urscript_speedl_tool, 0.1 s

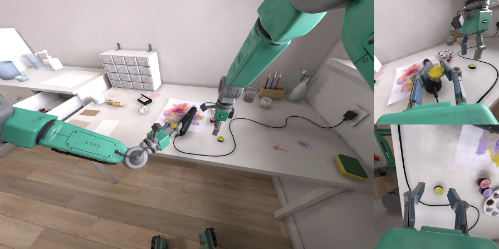R 139 420 432, -8 100 3, 27 -1 96, 52. L -43 368 406, 62 0 78, 78 0 -62, 17. Base. Camera 568, 0 67 74, 100 0 0

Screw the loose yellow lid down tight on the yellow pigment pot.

speedl(in_tool([-0.097, 0.046, 0.101, 0.06, -0.22, -0.12]), a=5) # right
rq_move(142) # right
speedl(in_tool([0.000, 0.003, 0.002, 0.00, 0.00, 0.00]), a=5) # left
rq_move(255) # left
set_base([0.000, 0.000, 0.00])
